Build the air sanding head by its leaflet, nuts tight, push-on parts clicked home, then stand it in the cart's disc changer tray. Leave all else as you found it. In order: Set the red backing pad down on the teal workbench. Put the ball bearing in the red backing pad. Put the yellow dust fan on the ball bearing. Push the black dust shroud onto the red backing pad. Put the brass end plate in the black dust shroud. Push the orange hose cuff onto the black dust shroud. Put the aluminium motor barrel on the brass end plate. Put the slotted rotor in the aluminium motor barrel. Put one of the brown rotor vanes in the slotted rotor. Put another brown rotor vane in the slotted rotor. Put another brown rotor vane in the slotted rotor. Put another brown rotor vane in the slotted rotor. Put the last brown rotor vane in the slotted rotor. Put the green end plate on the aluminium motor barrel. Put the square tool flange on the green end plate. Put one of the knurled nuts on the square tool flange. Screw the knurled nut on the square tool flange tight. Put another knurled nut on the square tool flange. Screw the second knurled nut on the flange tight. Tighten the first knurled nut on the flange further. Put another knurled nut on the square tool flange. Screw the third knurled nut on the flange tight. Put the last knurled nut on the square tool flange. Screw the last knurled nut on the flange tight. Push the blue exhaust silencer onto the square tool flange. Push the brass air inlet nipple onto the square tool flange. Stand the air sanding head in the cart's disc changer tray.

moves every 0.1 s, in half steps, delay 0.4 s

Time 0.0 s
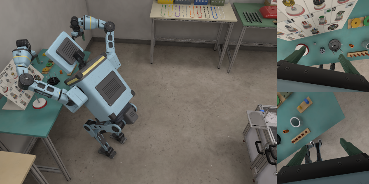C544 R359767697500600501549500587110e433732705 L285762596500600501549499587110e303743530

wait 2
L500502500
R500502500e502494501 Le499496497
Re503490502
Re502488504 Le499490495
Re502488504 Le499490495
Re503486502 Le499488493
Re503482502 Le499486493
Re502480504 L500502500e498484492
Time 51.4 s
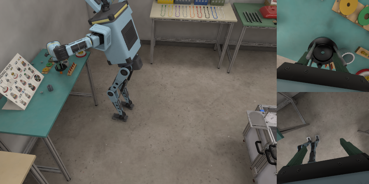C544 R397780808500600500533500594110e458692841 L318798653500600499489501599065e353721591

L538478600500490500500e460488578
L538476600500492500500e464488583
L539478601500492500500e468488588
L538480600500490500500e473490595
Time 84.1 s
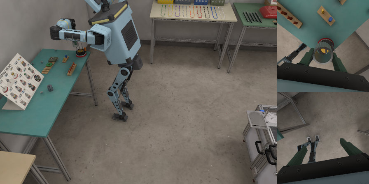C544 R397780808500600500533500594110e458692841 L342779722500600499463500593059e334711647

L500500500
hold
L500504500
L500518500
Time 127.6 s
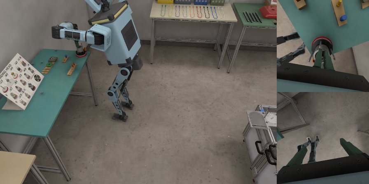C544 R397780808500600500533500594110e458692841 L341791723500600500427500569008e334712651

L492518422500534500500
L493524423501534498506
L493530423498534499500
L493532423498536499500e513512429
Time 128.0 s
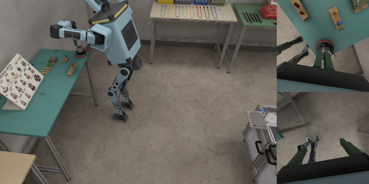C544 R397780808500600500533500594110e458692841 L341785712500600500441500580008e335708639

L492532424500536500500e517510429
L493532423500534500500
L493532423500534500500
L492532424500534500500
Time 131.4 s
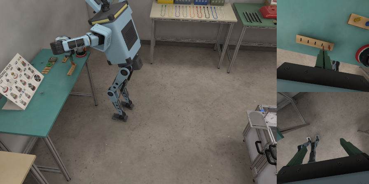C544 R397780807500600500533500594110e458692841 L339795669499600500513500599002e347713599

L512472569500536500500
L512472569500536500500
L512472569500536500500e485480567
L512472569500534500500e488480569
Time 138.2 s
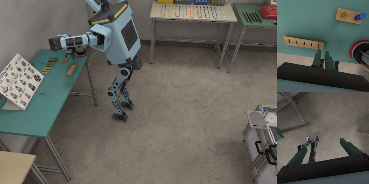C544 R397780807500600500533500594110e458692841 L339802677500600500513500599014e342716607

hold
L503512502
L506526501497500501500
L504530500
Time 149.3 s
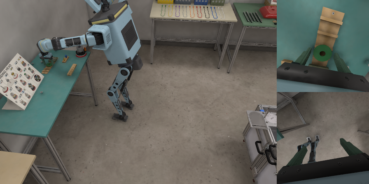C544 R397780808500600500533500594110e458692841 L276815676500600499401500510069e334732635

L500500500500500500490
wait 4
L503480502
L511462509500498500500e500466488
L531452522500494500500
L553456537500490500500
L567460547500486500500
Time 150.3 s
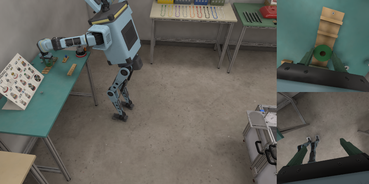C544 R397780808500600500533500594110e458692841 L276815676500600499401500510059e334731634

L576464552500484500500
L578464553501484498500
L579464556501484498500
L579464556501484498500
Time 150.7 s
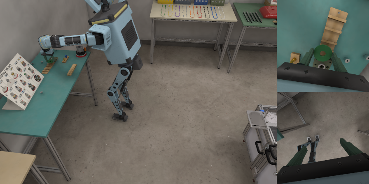C544 R397780808500600500533500594110e458692841 L284805682500600500400500505059e334722631

L579466556500486500500e501466523
L579464556500486500500
L579464556500484500500
L579470556501484498500
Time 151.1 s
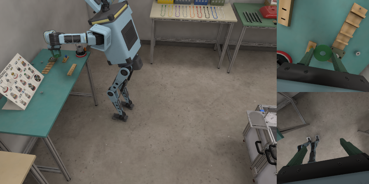C544 R397780808500600500533500594110e458692841 L301798694500600500400500493059e334715631

L580476557501484498500
L582482558500484500500
L582488558500484500500e504480558
L577496555501484498500e506482559
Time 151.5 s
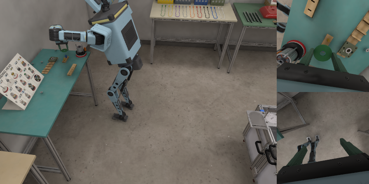C544 R397780808500600500533500594110e458692841 L317790706499600500402499481059e335708638

L569500548501486498500e506490554
L551506536500490500500
L535510524500494500500
L516510512
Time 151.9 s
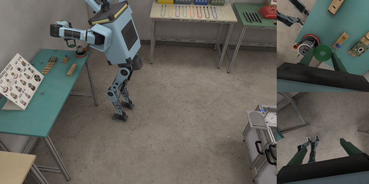C544 R397780808500600500533500594110e458692841 L335787719499600500405500470059e335704649

L505504503
L500500500
hold
hold
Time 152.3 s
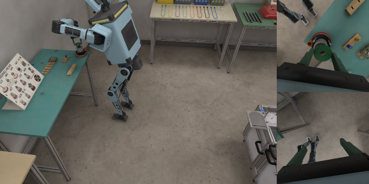C544 R397780808500600500533500594110e458692841 L345788726500600500407500463059e336705656

L500504500
L500510500
L500512500
L501512498
L501510498
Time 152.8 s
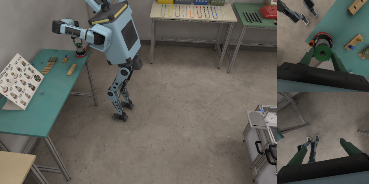C544 R397780808500600500533500594110e458692841 L345789727500600500407500463059e336705656

L500512500
L500512500
L500512500
L502510501
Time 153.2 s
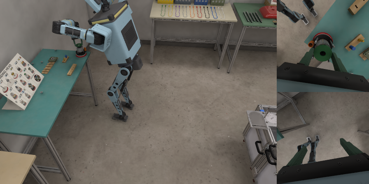C544 R397780808500600500533500594110e458692841 L345791726500600500407500463059e336706657

L500500500
hold
hold
hold
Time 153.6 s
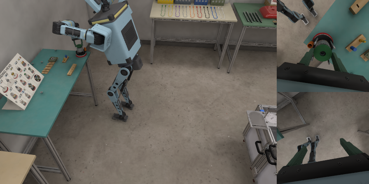C544 R397780807500600500533500594110e458692841 L345793726500600500407500463059e335707657

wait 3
L499502502
hold
hold
L498504499
L501504498
hold
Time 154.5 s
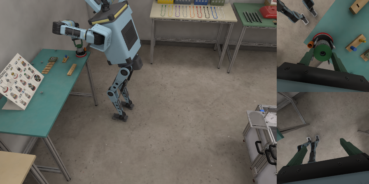C544 R397780808500600500533500594110e458692841 L345793727500600500407500463059e335707657

L501502498
L503502499
hold
L502504501
hold
L499502502
hold
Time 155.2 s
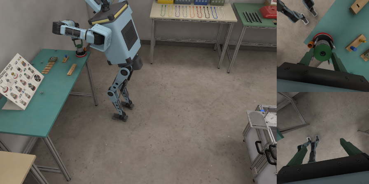C544 R397780808500600500533500594110e458692841 L345793727500600500407500463059e335707657

L500502500
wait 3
L497504501
hold
L497502498
L498502496
L500504496
hold
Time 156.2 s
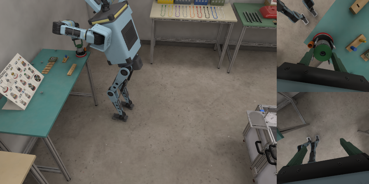C544 R397780808500600500533500594110e458692841 L345793727500600500407500463059e335708657

L503502499
L504502500
L502502504
L500502504
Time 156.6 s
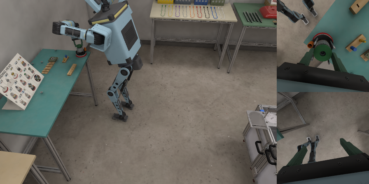C544 R397780808500600500533500594110e458692841 L345793726500600500407500463059e335707657

L498502503
L497502501
L498502499
L498504499
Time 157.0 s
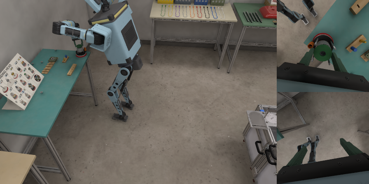C544 R397780808500600500533500594110e458692841 L345793727500600500407500463059e335708657

hold
hold
hold
L500502500
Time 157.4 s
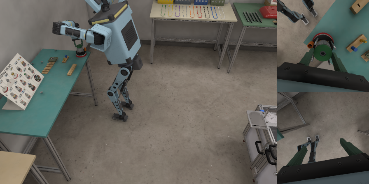C544 R397780808500600500533500594110e458692841 L345794727500600500407500463059e335708657

L500506500
L500506500
hold
hold
L500502500500498500510
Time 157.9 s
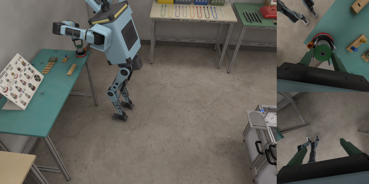C544 R397780808500600500533500594110e458692841 L345795727500600500407500463059e335709658

L500502500500498500509
hold
hold
L500496500
L500478500
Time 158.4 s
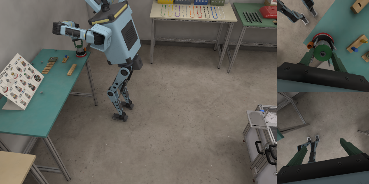C544 R397780808500600500533500594110e458692841 L345795727500600500407500463069e335709658

L497458498500502500500
L478448490500506500500
L454450481498510499500
L429472471498514499500
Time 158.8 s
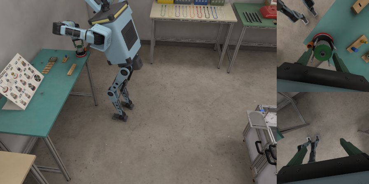C544 R397780808500600500533500594110e458692841 L345793727500600500407500463068e335708657

L412498464500516500500
L405514460500518500500
L404518459500520500522
L409528462500520500500
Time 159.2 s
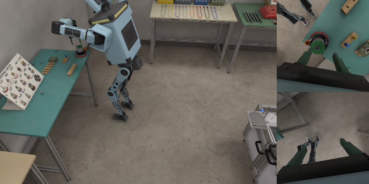C544 R397780808500600500533500594110e458692841 L336784723500600500405500469068e335704651

L411536463500518500500e496528486
L413544462500518500500
L414546465500518500500
L414548465500518500500
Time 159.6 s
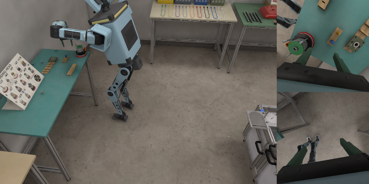C544 R397780808500600500533500594110e458692841 L316788714500600500401500483086e334710643

L414546465501518503500
L419542468501518503500
L428538473501516503500
L441532478499512502500
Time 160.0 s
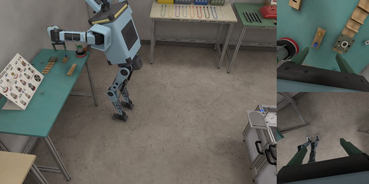C544 R397780808500600500533500594110e458692841 L297798705501600500400501496090e333718643

L459524483500508500500
L477512492
L492504498501502503500
hold
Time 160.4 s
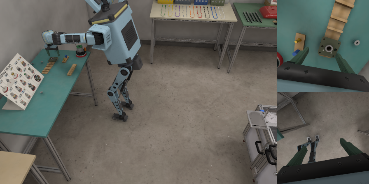C544 R397780808500600500533500594110e458692841 L282806698501600500400501508090e333727647

hold
L500516504500502500500
L498534508
L499540506500502500500
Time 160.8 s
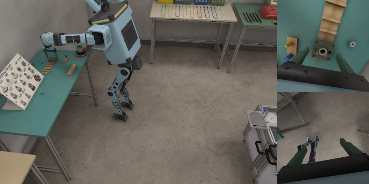C544 R397780808500600500533500594110e458692841 L279808697500600500400500510090e333729649

L499532502
L500520500
hold
hold
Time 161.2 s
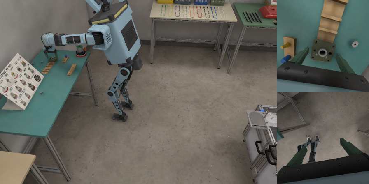C544 R397780808500600500533500594110e458692841 L279813698500600500401500511090e334733652

L500498500500500500460
L500500500500500500460
L500500500500500500460
L500500500500500500490
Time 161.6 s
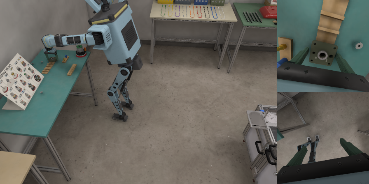C544 R397780808500600500533500594110e458692841 L279816698500600500401500511090e334735652

L500500500500500500490
L500500500500500500490
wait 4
L503480502500502500500
L510460503500504500500
L528450511500514500500
L550452521500524500500
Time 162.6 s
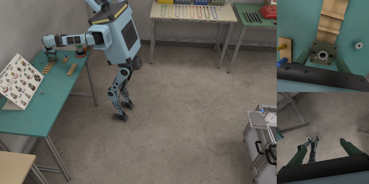C544 R397780808500600500533500594110e458692841 L279816698500600500401500511076e334734652

L563454527498530499500
L569458528499534497500e499454481
L573460530501536498500e499458486
L574460528501536498500
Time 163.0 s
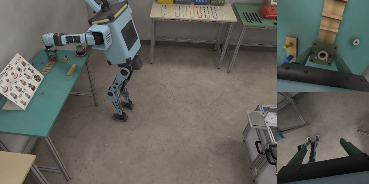C544 R397780808500600500533500594110e458692841 L283808700500600500402500519076e333727647

L573460530500536500500
L571460529498534499500
L573460530499534497500
L573462530501536498500
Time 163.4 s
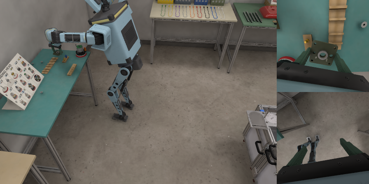C544 R397780808500600500533500594110e458692841 L298799707500600500410500543076e333718643

L573470530500536500500
L573480530500534500500
L573490530499536497500
L570494531499536497500
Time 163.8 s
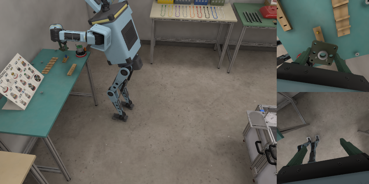C544 R397780808500600500533500594110e458692841 L313790713500600500424500565076e334713643

L567498529500532500500e503492531
L560498525500528500500e503490527
L546498519500522500500e503494523
L535498515501516498500e502498517
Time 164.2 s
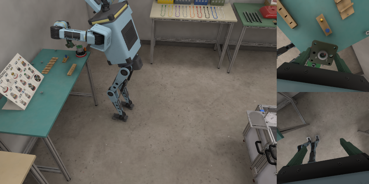C544 R397780808500600500533500594110e458692841 L329787720500600500444500583076e334711648

L519498506501510498500
hold
hold
L500500500
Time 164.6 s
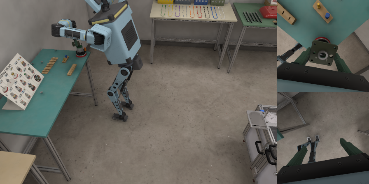C544 R397780808500600500533500594110e458692841 L340786725500600500461500592076e335709653

hold
L503504502
L506506501
L508508502
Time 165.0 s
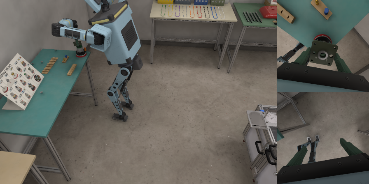C544 R397780808500600500533500594110e458692841 L342786726500600500464500593076e335709653

L508508502500498500500
L508508502
L508508502
L505508503
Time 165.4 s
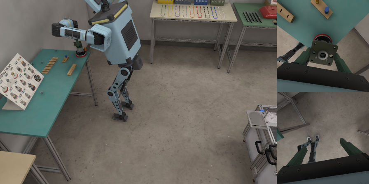C544 R397780808500600500533500594110e458692841 L343787726500600500464500593076e335710654

L503508502
L502510501
L500510500
L500510500
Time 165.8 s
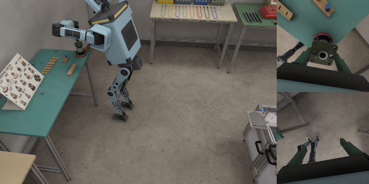C544 R397780808500600500533500594110e458692841 L345789727500600500463500593076e334711655

L500508500
L500510500
L500510500
L500510500
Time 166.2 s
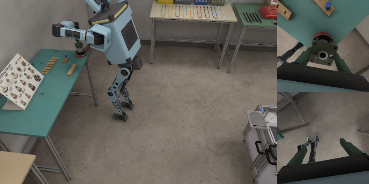C544 R397780808500600500533500594110e458692841 L345791727500600500463500593076e334712655

L500508500
L500508500
L500506500
hold
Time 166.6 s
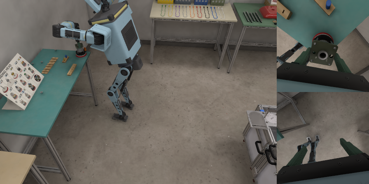C544 R397780808500600500533500594110e458692841 L345794727500600500463500593076e334713656

L500500500
hold
hold
hold
hold
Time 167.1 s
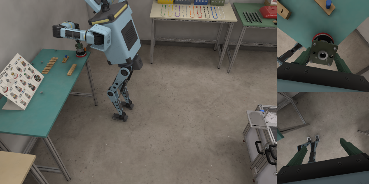C544 R397780808500600500533500594110e458692841 L345795727500600500463500593076e334714656

hold
L500500500500500500510
L500500500500500500508
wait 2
L500492500
L500472500
L496454491500496500500
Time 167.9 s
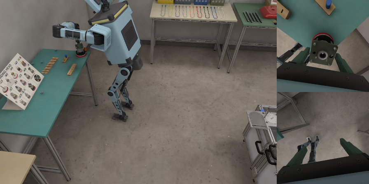C544 R397780808500600500533500594110e458692841 L345795727500600500463500593084e334714656

L487448467500488500500
L477458439500480500500
L470482416500474500500
L465504404500468500460e505494406
L462512400498466499460
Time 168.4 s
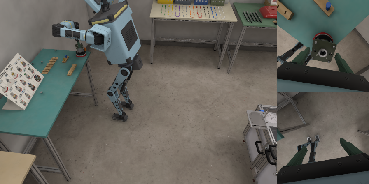C544 R397780808500600500533500594110e458692841 L344788725500600500461500592084e334709651

L462512400498466499460
L465516400498468499468
L464518401499468502500
L464520401499468502500e531510414
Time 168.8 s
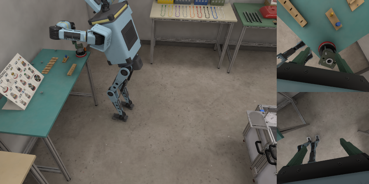C544 R397780807500600500533500594110e458692841 L338785707500600501443500582077e336708631

L464520401500468500500e536510417
L464518401500466500500
L462518400500466500500
L462520400497468501500
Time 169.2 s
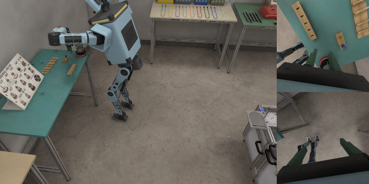C544 R397780808500600500533500594110e458692841 L330789685500600500424500565038e341711611

L463520403497468501500
L462520400500466500500
L464520401500468500500e545512450
L464520401499468502500
